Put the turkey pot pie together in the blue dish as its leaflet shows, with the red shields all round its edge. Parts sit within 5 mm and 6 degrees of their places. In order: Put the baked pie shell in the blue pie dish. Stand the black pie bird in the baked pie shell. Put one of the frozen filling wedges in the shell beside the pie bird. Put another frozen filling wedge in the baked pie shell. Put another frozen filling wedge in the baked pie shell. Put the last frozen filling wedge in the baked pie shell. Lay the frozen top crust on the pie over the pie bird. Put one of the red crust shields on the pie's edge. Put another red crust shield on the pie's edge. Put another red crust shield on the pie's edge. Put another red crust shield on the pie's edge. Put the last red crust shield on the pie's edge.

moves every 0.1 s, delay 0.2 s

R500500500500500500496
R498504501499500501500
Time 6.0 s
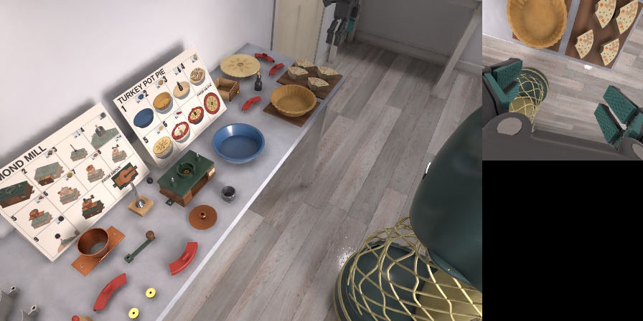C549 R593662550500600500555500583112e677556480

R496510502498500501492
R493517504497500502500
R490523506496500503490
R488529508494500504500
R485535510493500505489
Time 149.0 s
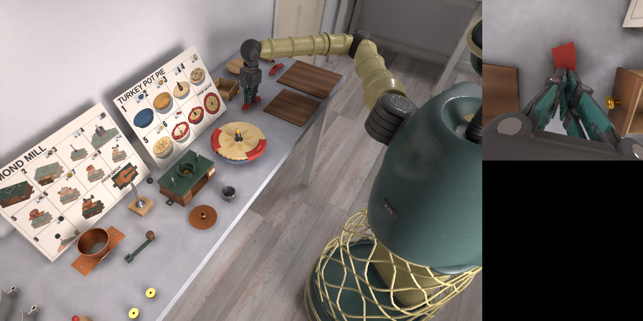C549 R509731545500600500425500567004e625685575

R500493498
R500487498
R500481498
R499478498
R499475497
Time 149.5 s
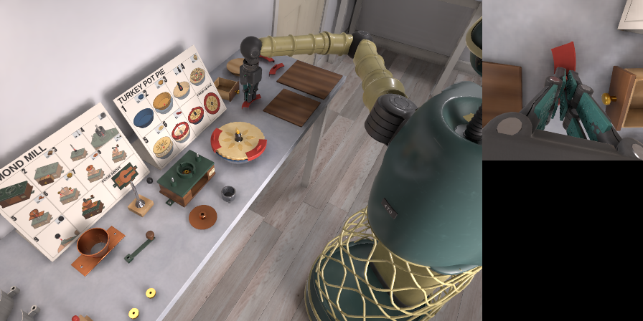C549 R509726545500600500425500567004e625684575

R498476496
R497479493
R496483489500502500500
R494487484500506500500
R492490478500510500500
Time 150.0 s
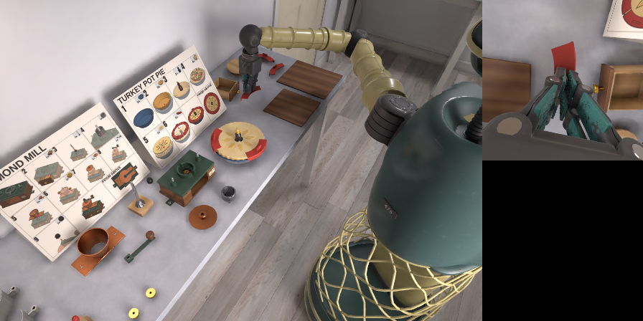C549 R508714542500600500426500567004e620683575

R489495470500513500500
R486499464500515500500
R484500460500516500500
R484500459500516500500
R485500460500516500500
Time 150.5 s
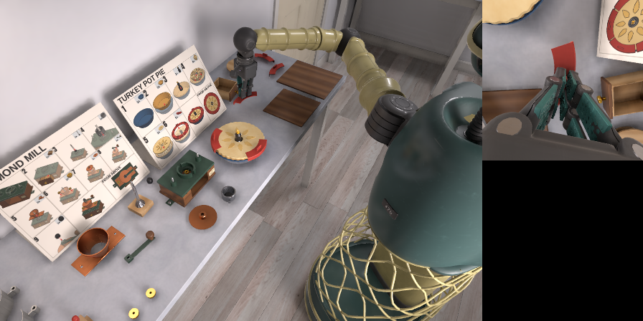C549 R501711525500600501445500584004e607681575

R486501464499514500500
R488501468499512500500
R489501473499510501500
R490502477500506501500
R491503481500502500500
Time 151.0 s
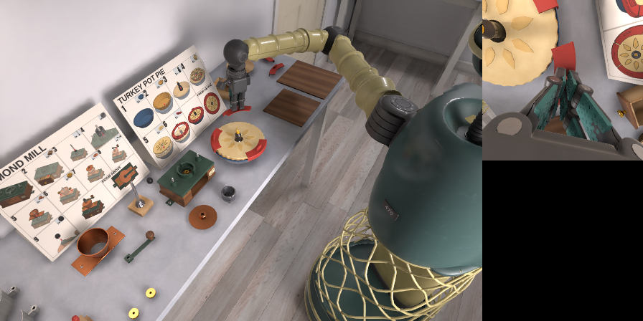C549 R494711506500600500468500595004e591678573

R492503485
R494503490
R497501495
hold
R501498498
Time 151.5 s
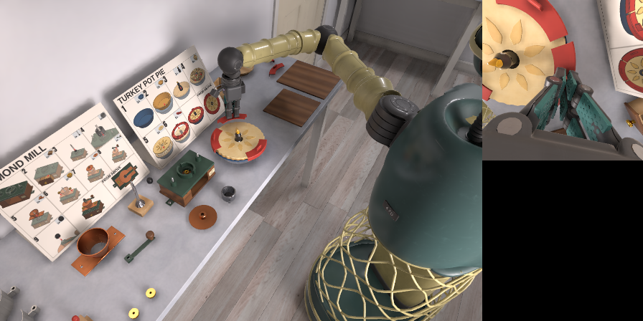C549 R490713500500600500470500595004e584677571

hold
hold
hold
hold
hold
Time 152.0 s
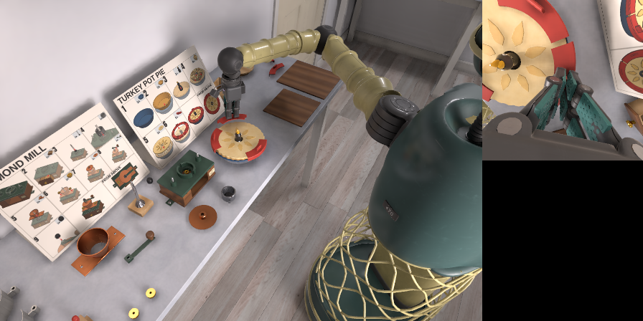C549 R490713499500600500469500595004e584677571

R500499501
hold
R501499499
hold
R500502498
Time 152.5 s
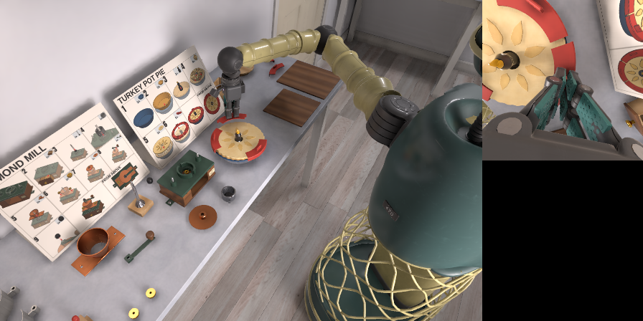C549 R490713500500600500470500595004e584677571

R500506497
R500509498
R501509499
R501509499
R500509499
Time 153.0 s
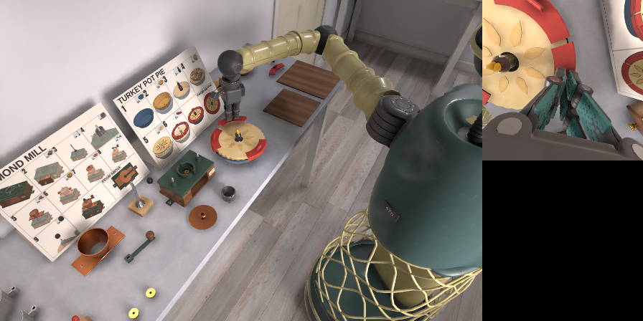C549 R490716499500600500469500595004e585677571

R500508500
R500506500
R500504499
hold
hold
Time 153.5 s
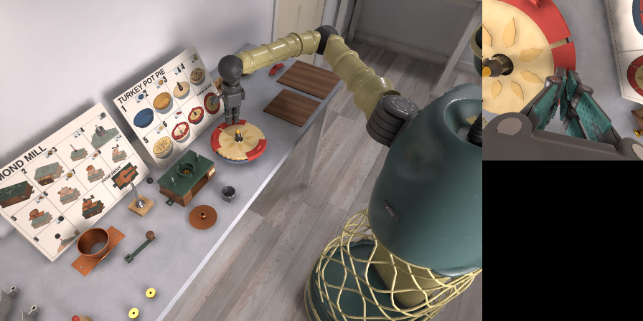C549 R490720499500600500470500595004e585677571

hold
R501500500500500500516
hold
R500499499
R500499499
hold
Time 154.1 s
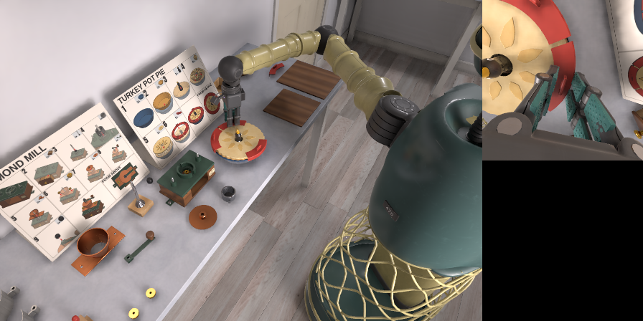C549 R490721499500600500470500595022e585677571

R501495499
R501490499500500500504
R500486499
R500483500
R500480500
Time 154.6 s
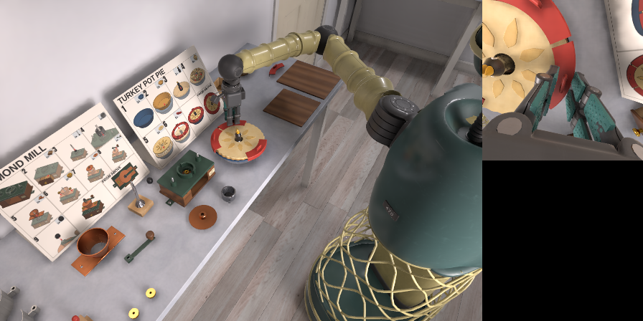C549 R490718499500600500469500595026e585677571

R500481499
R501489499
R501496499500500500505
hold
R500500500500500500496
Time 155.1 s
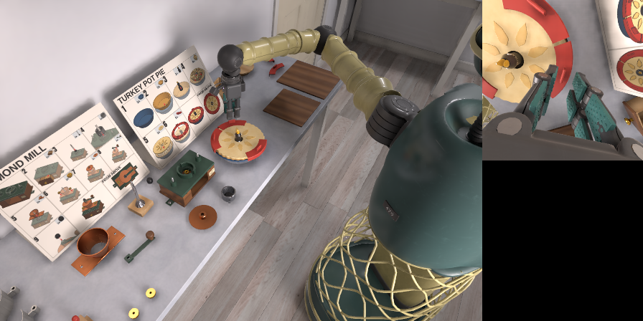C549 R490710499500600500469500595027e584677571

hold
hold
hold
R503499506500502500500
R505499513500503500500
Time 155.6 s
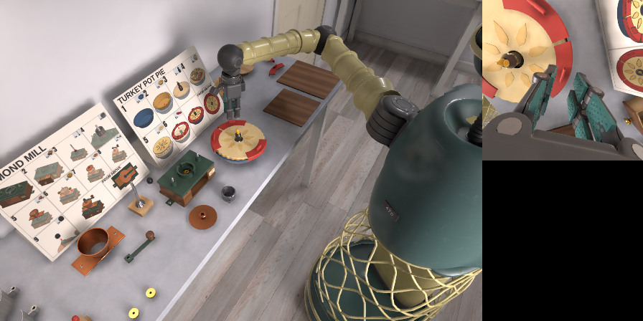C549 R490710499500600500469500595028e584677571

R508499522500504500500
R510499528500505500500
R512499535500507500500
R514499540501508500500
R515499543501508500500
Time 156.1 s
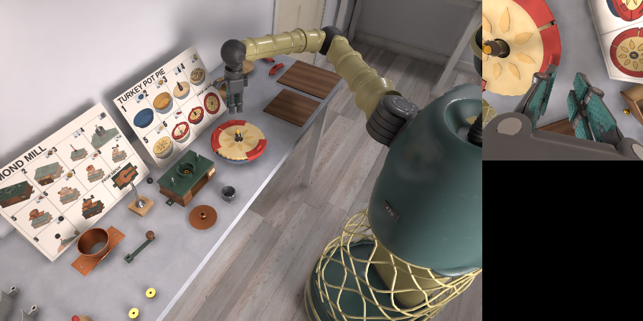C549 R494710510500600500477500597028e595679573

R515499544500508500500
R515499545500508500500
R515499545501508500500
R516498543501508500500
R515497542501508500500
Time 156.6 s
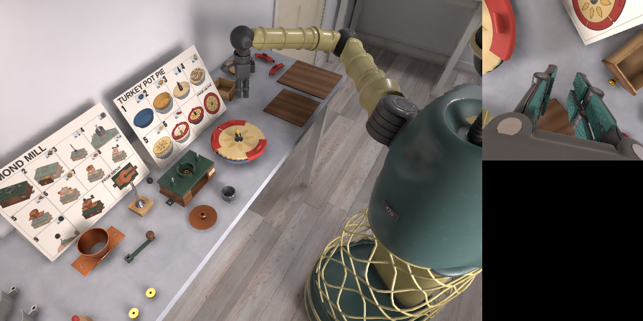C549 R502710535500600499492501600028e612683575

R515498543501508500500
R515498543501508500500
R515499542501508500500
R515499542501508500500
R514501542501509500500
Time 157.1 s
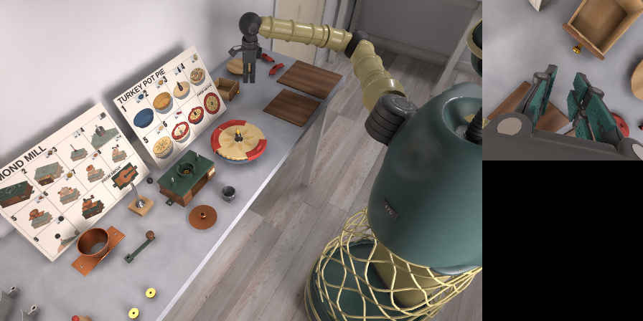C549 R509710560500600500507500600028e625685575

R514502542501509500500
R513503541501508500500
R513503541501508500500
R513503542501509500500
R513503543501509500500e502502500
